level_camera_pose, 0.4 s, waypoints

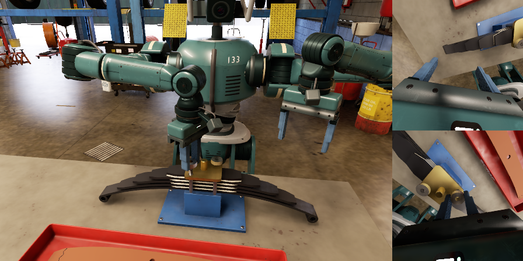R -14 355 533, 0 100 0, -60 0 -80, 30. L 254 288 525, 0 100 0, -78 0 62, 90. Base. Camera 540, 0 45 89, 100 0 0
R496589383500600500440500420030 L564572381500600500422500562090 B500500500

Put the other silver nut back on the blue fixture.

R496591383500600500440500420018 L563572381500600500422500562090
